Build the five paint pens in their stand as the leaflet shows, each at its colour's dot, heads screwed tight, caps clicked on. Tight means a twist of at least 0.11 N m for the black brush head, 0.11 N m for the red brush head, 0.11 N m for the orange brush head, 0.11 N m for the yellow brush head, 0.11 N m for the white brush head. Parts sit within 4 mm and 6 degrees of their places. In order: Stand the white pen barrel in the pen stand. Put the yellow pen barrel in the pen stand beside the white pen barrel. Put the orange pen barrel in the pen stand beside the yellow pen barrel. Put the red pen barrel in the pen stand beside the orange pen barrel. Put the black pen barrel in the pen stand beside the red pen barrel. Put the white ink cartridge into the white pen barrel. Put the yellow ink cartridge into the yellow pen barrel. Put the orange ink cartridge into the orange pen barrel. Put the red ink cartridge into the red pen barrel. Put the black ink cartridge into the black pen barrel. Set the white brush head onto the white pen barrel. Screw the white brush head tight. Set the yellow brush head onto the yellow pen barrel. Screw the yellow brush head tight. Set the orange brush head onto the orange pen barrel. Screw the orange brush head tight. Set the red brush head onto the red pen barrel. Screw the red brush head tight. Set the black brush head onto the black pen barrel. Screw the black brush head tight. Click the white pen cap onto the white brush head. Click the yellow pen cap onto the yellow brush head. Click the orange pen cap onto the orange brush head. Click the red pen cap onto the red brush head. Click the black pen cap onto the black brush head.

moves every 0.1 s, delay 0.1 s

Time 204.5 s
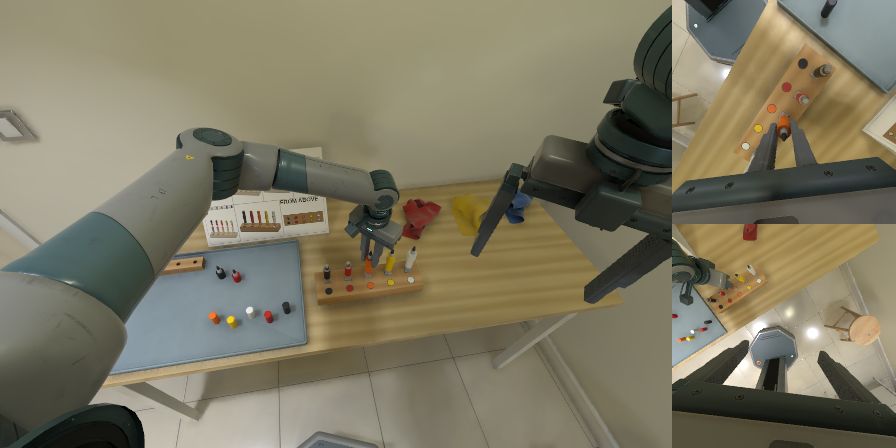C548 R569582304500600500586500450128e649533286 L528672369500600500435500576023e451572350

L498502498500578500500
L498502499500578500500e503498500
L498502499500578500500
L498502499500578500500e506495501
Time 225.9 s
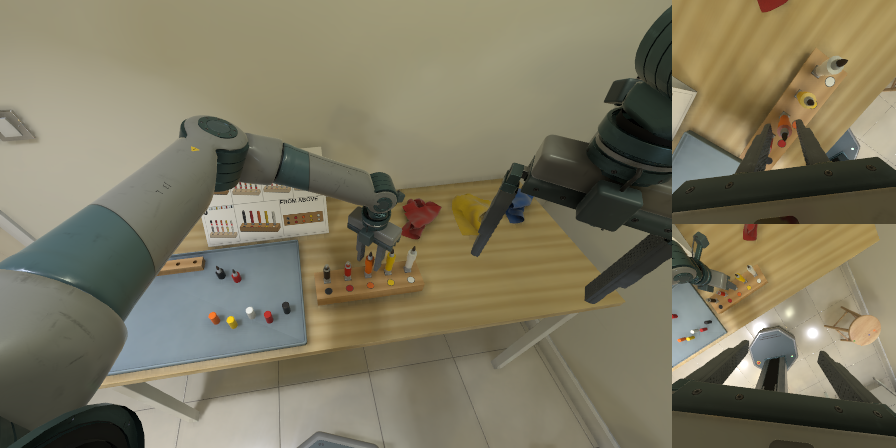C548 R569582304500600499586500450128e649533286 L527673369500600500580500439044e453568350

L499499499
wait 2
L499490499
L498476499e496484502
L496457498500491500500e491473504
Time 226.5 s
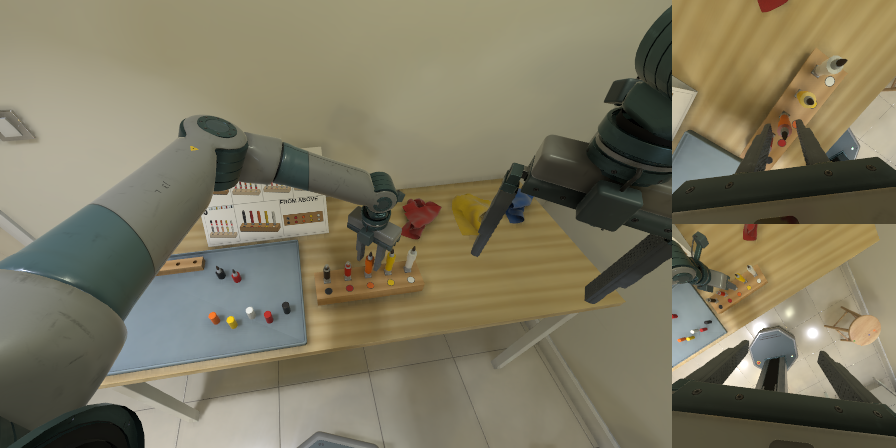C548 R569582304500600499586500450128e649533286 L527670369500600500580500440044e452567350

L493441497500477500500e487462505
L482435497500463500500e474457504
L467436499500456500500e462457503
L447450500499452500500e447466499
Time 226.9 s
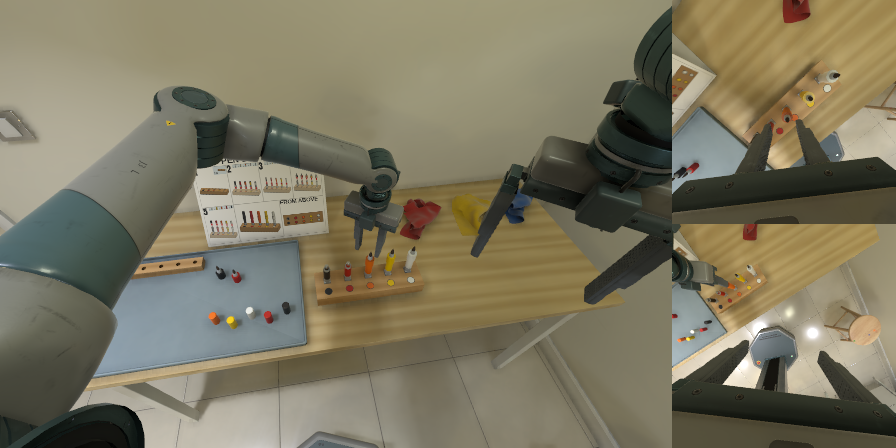C548 R569583304500600499586500450128e649533286 L521650369500600501596500473044e444554352

L430470499499450500500e432477494
L420492499499448500500e430491491
L419511499499448500500e431504488
L420522499499448500500e434510484
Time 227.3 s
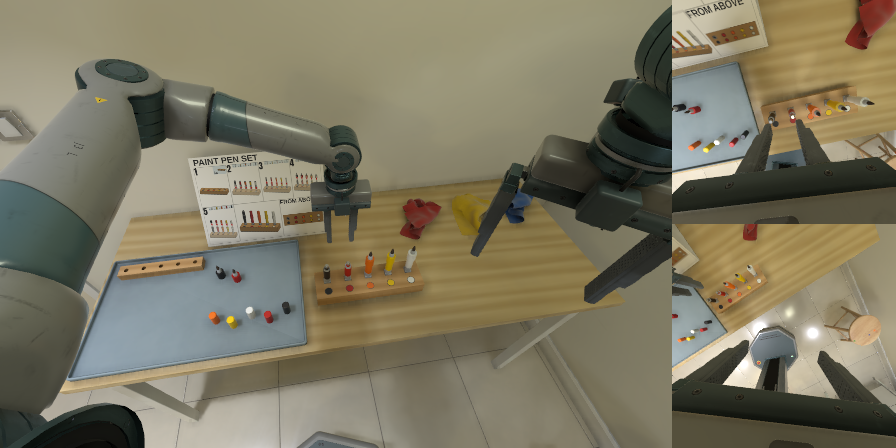C548 R569583304500600499586500450128e649534286 L500647369500600501597500523044e423549349

L420529497499448500500e437514481
L420530498500448501500e439516478
L420531500500448501500e441518475
L420532501500448501500e444517473
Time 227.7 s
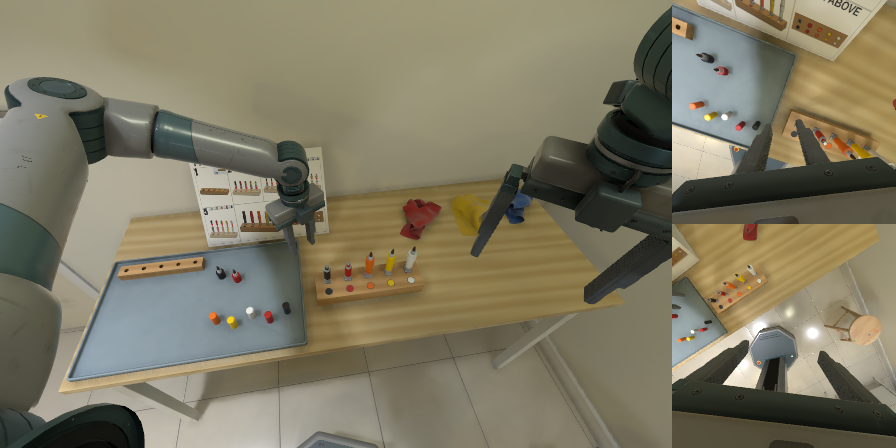C548 R569583304500600499586500450128e649533286 L475656369500600500570500572044e402553342

L419534502500448500500
L420535502500448500500
L422536502500448500500
L425537501500449501500
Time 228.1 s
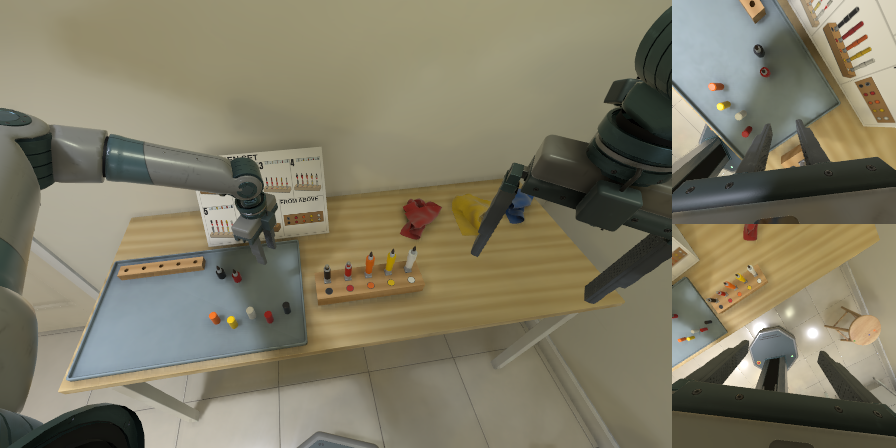C548 R569582304500600500586500450128e650533286 L450667370500600500519500598044e385559332

L428537501500451501500e468518473
L439534501500457501500e477515479
L454531501500465500500e486513486
L471523500501477500500
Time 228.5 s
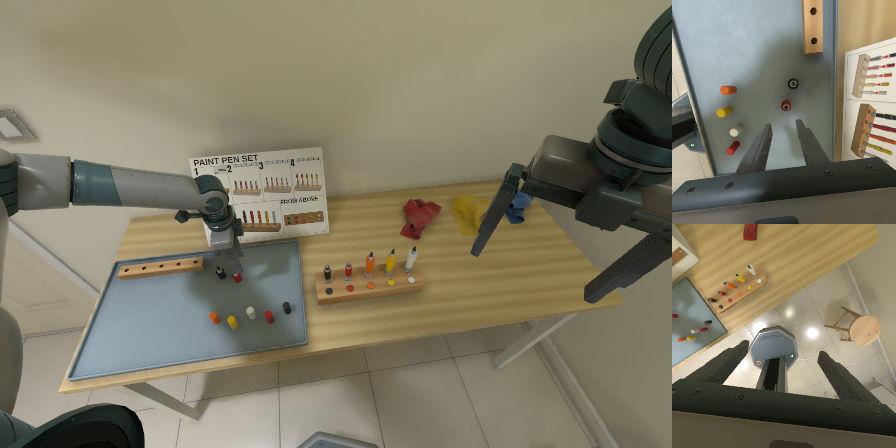C548 R569582304500600499586500450128e650533286 L430679370500600499470501595044e376564324

L484514500501487501500
hold
hold
hold
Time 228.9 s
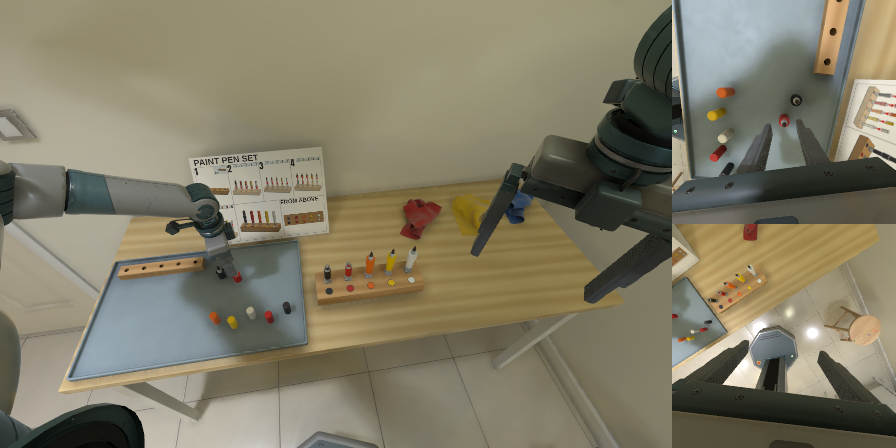C548 R569582304500600499586500450128e650533286 L426683371500600500459500591044e375565323

L500499498500500500500
hold
L501504499
L503513499
L504523499
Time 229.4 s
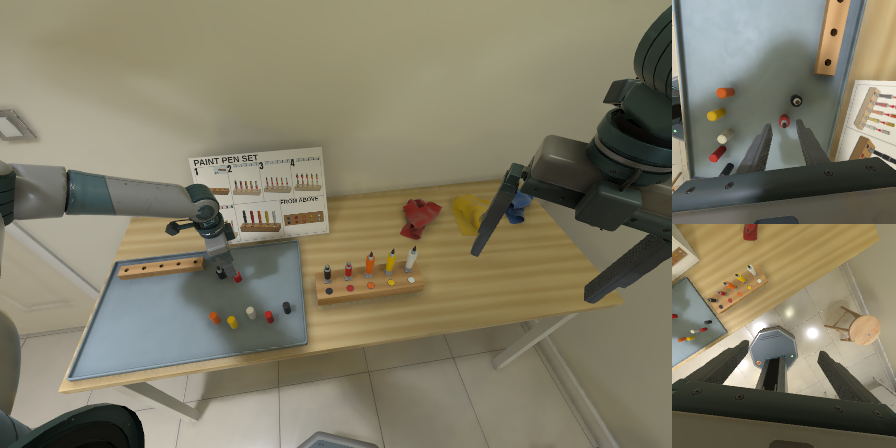C548 R569582304500600499586500450128e650533286 L426684371500600500459500591044e376566324

L503531499
L503532500
L503531499
L502523500
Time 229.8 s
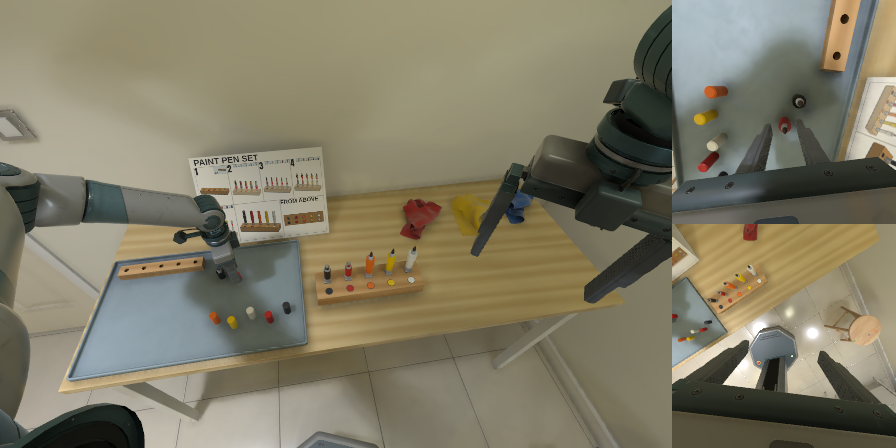C548 R569582304500600499586500450128e650533286 L427695370500600499459500591044e379572325

L501514499
hold
hold
hold
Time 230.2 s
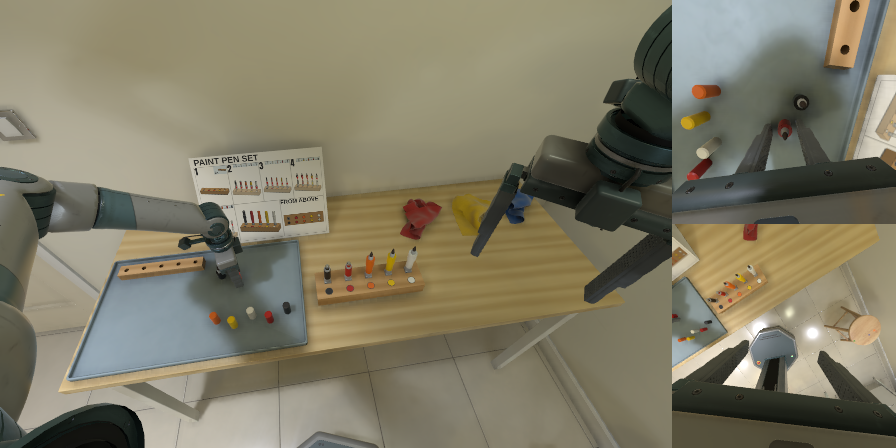C548 R569582304500600499586500450128e650533286 L427698371500600500459500591044e381575326

hold
hold
hold
L501498499
hold
hold
L501499499
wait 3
L499499500
L499499501500500500460
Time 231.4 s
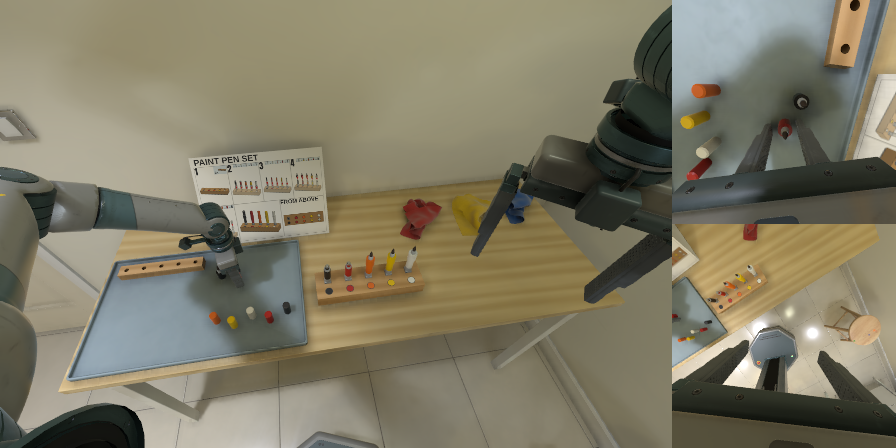C548 R569582304500600499586500450128e650533286 L427698371500600500459500591044e381575326

L499499501500500500460
L499499500500500500473
hold
hold
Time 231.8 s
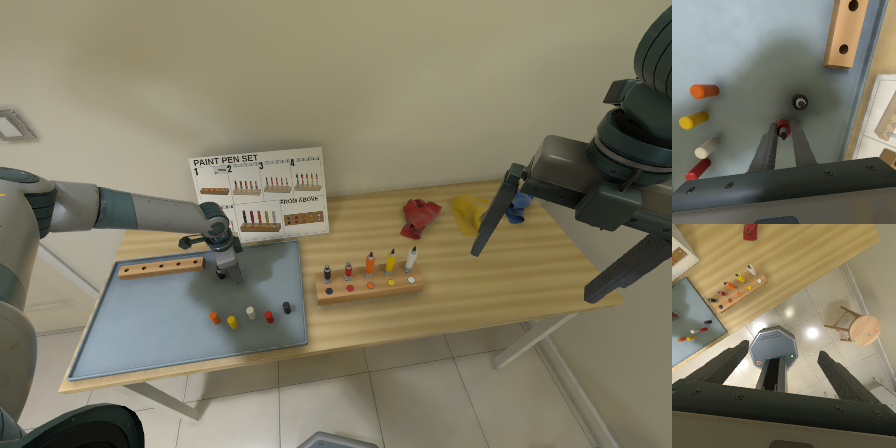C548 R569582304500600499586500450128e650533286 L427698371500600500459500591023e381575326

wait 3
L506489499500494500500
L513478498500486500500e502488505
L529468497500473500500
L545463496500461500500
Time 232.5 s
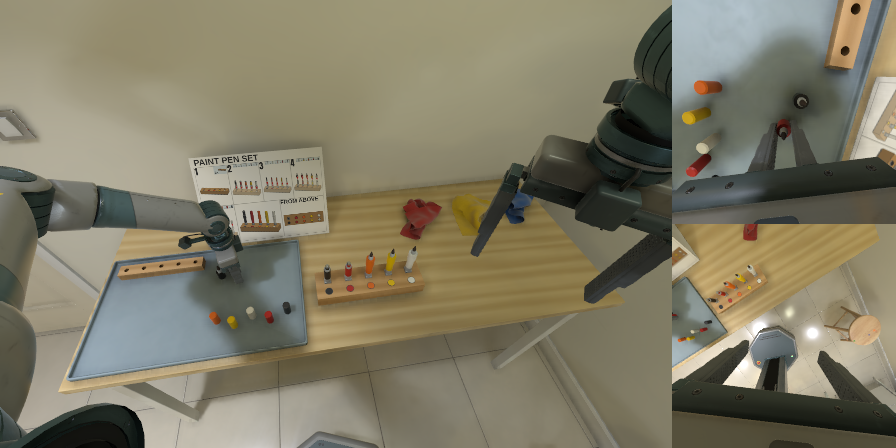C548 R569582304500600499586500450128e650533286 L429694371500600500452500587023e381572326

L559459494500452500500
L567458494500446500500
L571460494499444500500e534495524
L573463493499443500500e538496525
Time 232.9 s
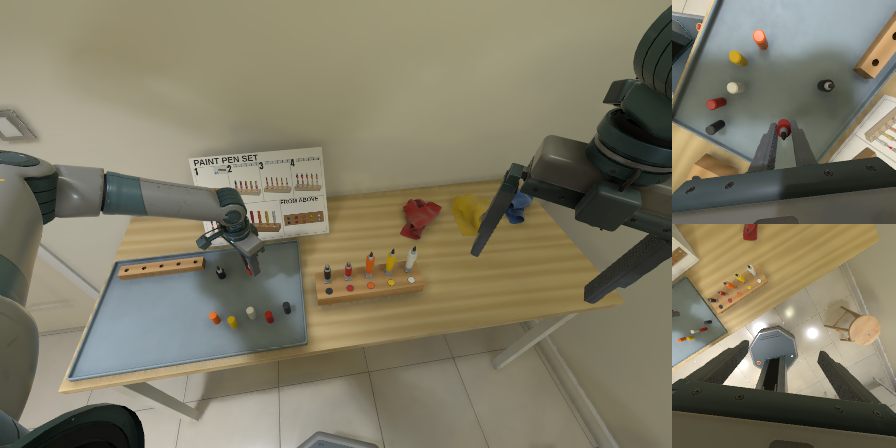C548 R569582304500600499586500450128e650533286 L447682370500600500415500552023e387569332

L575465492499443500500e543497526
L576466491500442500500e546499525
L578464493500442500500e551499525
L579464495500442500500e557498525
